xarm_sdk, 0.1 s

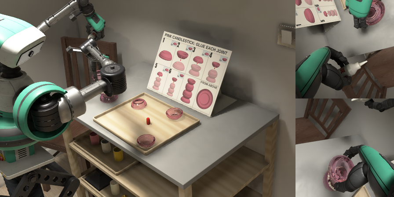R 526 180 972, 0 1 -100, 82 58 0, 78, tips 15 3 124, 24 96 125, 6 96 125, -10 42 56, -22 42 51. L 623 327 1108, 12 62 -77, -42 74 53, 26, tips 14 -24 124, 23 -64 125, 7 -64 125, -10 -43 56, -22 -42 51. Base. Camera -416 -1325 1821, 55 67 -50, 74 -67 -9
right.set_servo_cartesian([526.4, 180.2, 972.3, 179.7, -0.4, 125.1])
right.set_gripper_position(691)
right.move_thumb(14.7, 2.6, 124.5)
right.move_index(24.0, 95.6, 125.5)
right.move_middle(5.7, 95.8, 125.4)
right.move_ring(-10.1, 42.3, 56.0)
right.move_little(-21.9, 41.9, 51.0)
left.set_servo_cartesian([622.7, 326.8, 1107.9, 145.7, 20.3, -163.8])
left.set_gripper_position(227)
left.move_thumb(13.7, -23.7, 124.2)
left.move_index(23.4, -64.5, 125.3)
left.move_middle(6.7, -64.3, 125.1)
left.move_ring(-9.9, -42.5, 55.9)
left.move_little(-21.8, -42.0, 50.7)
base.move(0.0, 0.0, 0.0)

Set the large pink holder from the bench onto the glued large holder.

right.set_servo_cartesian([538.9, 161.1, 943.5, 179.9, 0.1, 120.4])
right.set_gripper_position(561)
right.move_thumb(15.4, 20.7, 124.4)
right.move_index(22.8, 84.4, 126.6)
right.move_middle(5.8, 89.2, 125.3)
right.move_ring(-10.2, 42.6, 55.7)
right.move_little(-21.4, 41.5, 51.3)
left.set_servo_cartesian([622.3, 326.9, 1108.8, 145.6, 20.5, -163.8])
left.set_gripper_position(94)
left.move_thumb(15.1, -42.6, 119.3)
left.move_index(21.7, -53.8, 121.4)
left.move_middle(6.0, -55.1, 121.7)
left.move_ring(-10.1, -42.7, 55.7)
left.move_little(-21.4, -42.0, 50.6)
base.move(0.1, 0.0, 0.0)
